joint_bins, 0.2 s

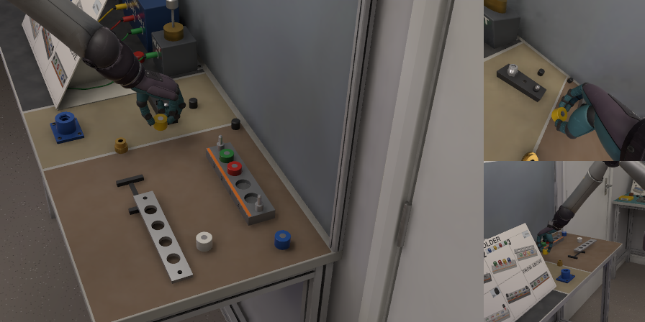R joints -40 56 -25 92 -92 -6 119, 621 209 66, 0 0 -100, 99 10 0, 23, tips 15 27 124, 24 66 125, 6 65 126, -10 40 62, -21 40 56. Torso joints 780. Base. Camera 391 -1077 1021, 24 73 -64, 95 -30 1

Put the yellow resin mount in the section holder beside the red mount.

130 127 131 128 127 130 128 23 128 129 128 128 128 128 128 128 128 128 128 127 128 128 127 128 128 128 128
